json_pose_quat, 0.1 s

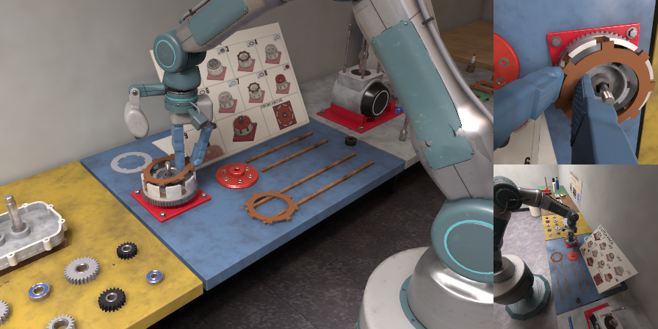R 601 89 83, 2 3 -100, 47 88 3, 15. Base. Camera -58 589 584, 59 -62 -52, -72 -69 1
{"arm": {"position": [0.601, 0.089, 0.083], "rotation": [0.004, 0.242, 0.970, 0.017], "gripper": 0.015}, "base": [0.000, 0.000, 0.000]}

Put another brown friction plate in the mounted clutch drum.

{"arm": {"position": [0.601, 0.089, 0.077], "rotation": [0.004, 0.242, 0.970, 0.019], "gripper": 0.008}}
